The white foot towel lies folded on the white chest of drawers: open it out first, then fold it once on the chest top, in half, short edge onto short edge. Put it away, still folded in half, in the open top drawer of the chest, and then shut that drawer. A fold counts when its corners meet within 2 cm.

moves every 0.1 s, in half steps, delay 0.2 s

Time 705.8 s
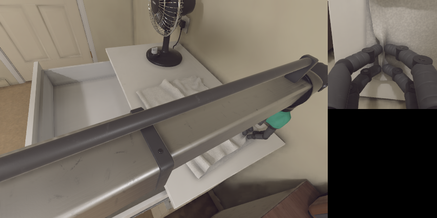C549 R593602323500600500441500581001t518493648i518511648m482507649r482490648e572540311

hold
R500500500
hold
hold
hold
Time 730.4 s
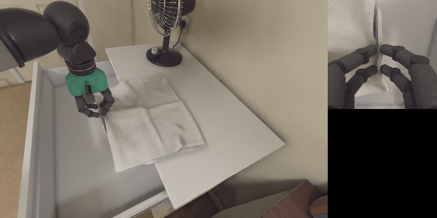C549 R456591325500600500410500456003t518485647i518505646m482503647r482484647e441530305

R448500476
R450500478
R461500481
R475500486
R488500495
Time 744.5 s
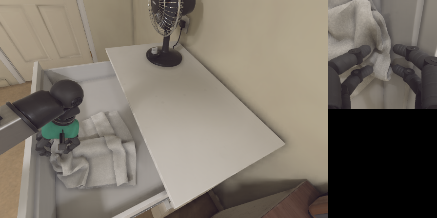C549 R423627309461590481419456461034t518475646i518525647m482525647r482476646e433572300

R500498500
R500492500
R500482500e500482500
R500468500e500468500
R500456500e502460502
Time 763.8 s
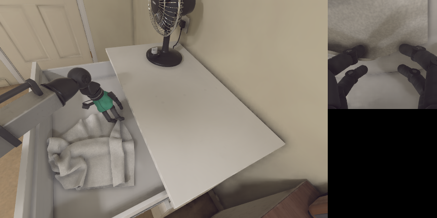C549 R464641364540591512472500596050t518467647i518533647m482533647r482467647e428585334

hold
R502500502
hold
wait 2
R500490500e500490500
R500474500e500474500
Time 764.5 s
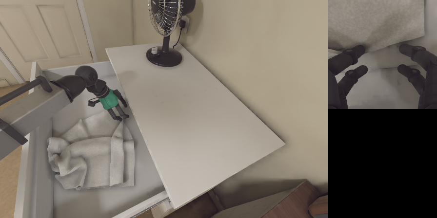C549 R467641366541591512472500596050t518467647i518533647m482533647r482467647e431585336

R500460500e498462500
R500456500e498458500
R500462500e500462500
R500476500e500476500
hold
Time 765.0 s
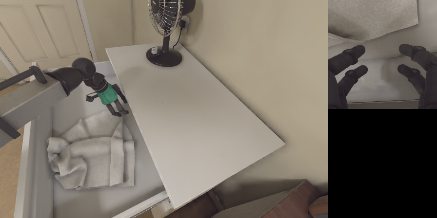C549 R467631366541591512472500596050t518467647i518533647m482533647r482467647e431575336

hold
hold
hold
R488506473498496504500
R474510444495494510500
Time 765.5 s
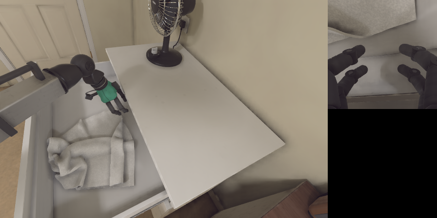C549 R467630366541591512472500596050t518467647i518533647m482533647r482467647e431574336

R460512415493490515500
R452514398492486519500
R447512388492486521500
R448512392492486521500
R460508415495488518500
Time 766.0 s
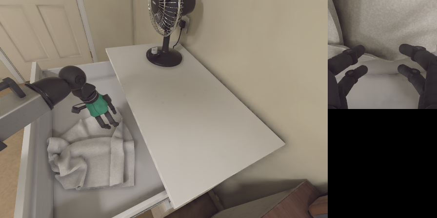C549 R455634342526596510462501593050t518467647i518533647m482533647r482467647e427575314

R474506444495492512500
R486504473
hold
R502500500500500502500
hold
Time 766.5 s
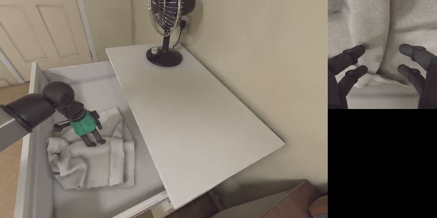C549 R448635328517598508456500590050t518467647i518533647m482533647r482467647e425575302

hold
R521494490505500486500t500504500i500496500m500495500r500504500
R542486477512500473500t500505500i500495500r500505500
R546478471514500469500t500505500i500495500m500494500r500505500
R544478475514500471500t500505500i500495500m500494500r500505500
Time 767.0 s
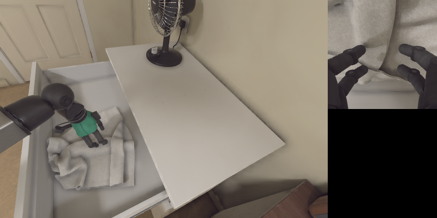C549 R454634326525596512456500590044t518470647i518530647m482530647r482470647e425575297

R527484484509500483500t500505500i500495500m500495500r500505500
Rt500503499i500496499m500496499r500504499
Rt500511496i500484495m500484494r500517495
Rt500504499i500495499m500494499r500506499
Rt500509498i500488497m500487497r500512497
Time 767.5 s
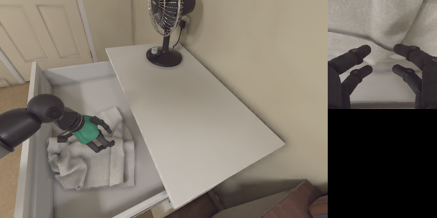C549 R460630323538591519456500590027t518478645i518521645m482520645r482479645e423575290

R502498496508500503500t500495503i500507503m500508503r500493503
R503496492516500505500t500494502
R503494488523500510500
R503490486529500512500t500498500
R505486484531500512500
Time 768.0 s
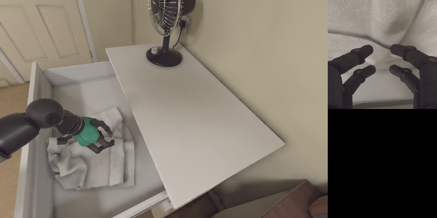C549 R460630322534589529457488589029t518477647i518522647m482521646r482479647e425575284

R503484486529500512500
R503484488523500510500
R503486490517500507500
hold
hold
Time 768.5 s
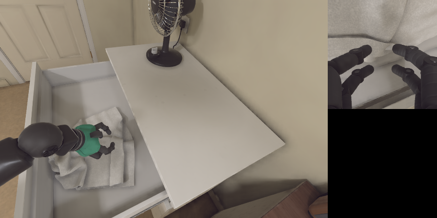C549 R461626319526583550459462583030t518477646i518523647m482523647r482478647e429575269

hold
R500504500
R500516500e500516500
R500534500e502532500
R500546500e502542502
R500548500e502544502
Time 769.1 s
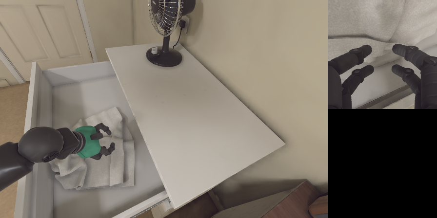C549 R461628319525583550459462583030t518477646i518523647m482523647r482478647e429578269

R500542500e500544498
R500528500e500530498
Re500512498
R500500500
hold
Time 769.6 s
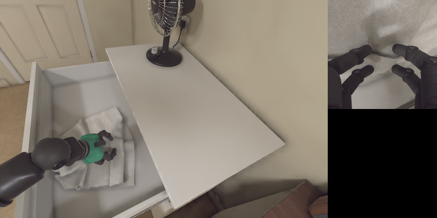C549 R461638319525583550459462583030t518477646i518523647m482523647r482478647e429587269

hold
R514500505
R527500512
R541500517
R549500520
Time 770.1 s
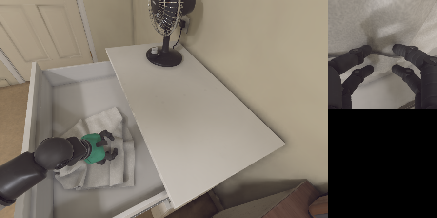C549 R464638320525583550459462583030t518477646i518523647m482523647r482478647e432587271

R552500522
R552500522
R554500522
R552500522
R541500517
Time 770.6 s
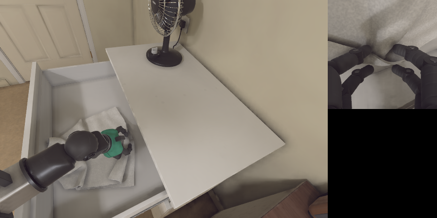C549 R479638326525583550459462583030t518477646i518523647m482523647r482478647e445587277

R527500510
R512500505
R502500502
hold
hold
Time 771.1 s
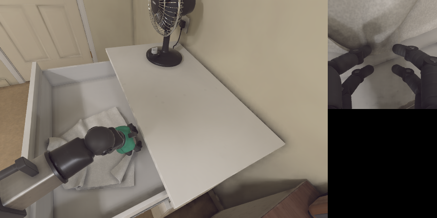C549 R485638329525583550459462583030t518477646i518523647m482523647r482478647e452587281

R500496500
R500482500e500484498
R500468500e500470498
R500462500e500462498
R500468500e500468498
R500482500e500484498
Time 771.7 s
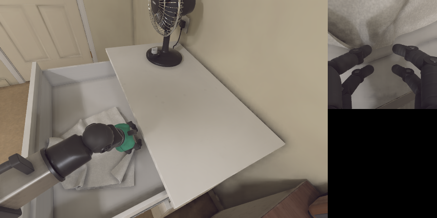C549 R485632329525583550459462583030t518477646i518523647m482523647r482478647e451581280

Re500498498
hold
hold
hold
R486506477492500497500t500493500i500506500m500507500r500493500
R470514452484500495500t500485500i500515500m500515500r500485500
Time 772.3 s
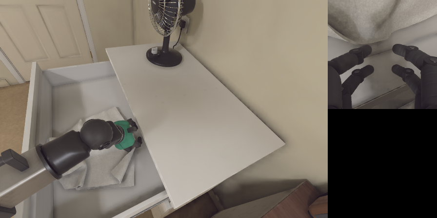C549 R485630329525583550459462583030t518477646i518523647m482523647r482478647e451579280

R454518426477498492500r500486500
R445520409469498492500
R437518401467500491500
R441514405466500493500
R454510426472500494500
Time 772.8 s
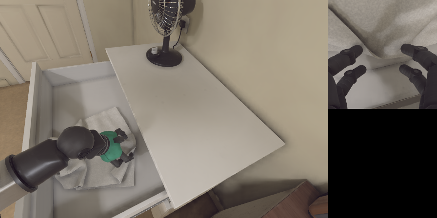C549 R474634310530589533457482588058t518463646i518537647m482537647r482463647e436579271

R468506449482500497500
R484504475490500499500
R496500494
hold
R500500500
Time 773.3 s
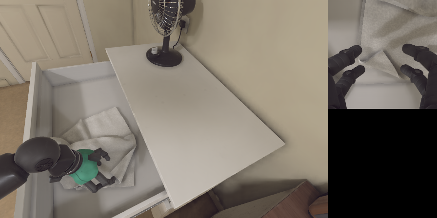C549 R465636294534592517456500590059t518462646i518538647m482537647r482463647e427579266

R500500500500502500500t500504500i500496500m500496500r500505500
R502500502500510500500t500505500i500495500m500495500
R502502504500518500500t500505500i500495500m500495500r500505500
R503502508500526502500t500505500i500495500m500495500r500506500
R505500508498532500500t500505500i500495500m500495500
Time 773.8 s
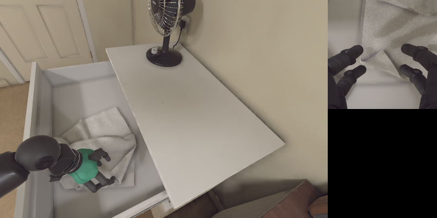C549 R465636295535593515461500592052t518466646i518534647m482534647r482466647e427579268

R505500508498536500500i500494499m500494499r500506499
R503500508500536498500t500512497i500481495m500482495r500519494
R505498508500536498500t500504499i500494499m500494499r500507498
R505496510500536496500t500498501i500503501m500503501r500496501
R505496510500536494500
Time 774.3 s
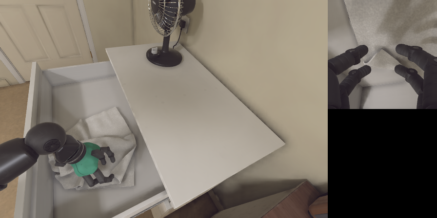C549 R466636297538592502492501600028t518477645i518521644m482521644r482480644e428579277

R505496508500534494500i500506501
R504496506500526496500
R502496504500518498500
R502498502500510498500
hold
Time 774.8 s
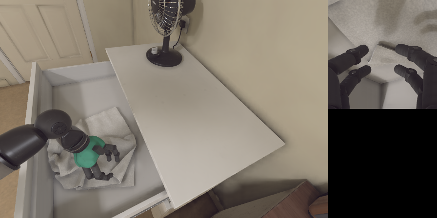C549 R468635299541591491522500598039t518472647i518528646m482527646r482473647e428579284

hold
R513500493500490500500t500505500i500496500m500497500r500504500
R525500486500482500500m500496500r500505500
R519500489500486500500i500496500m500496500
Rt500504499i500495499m500495499r500505499
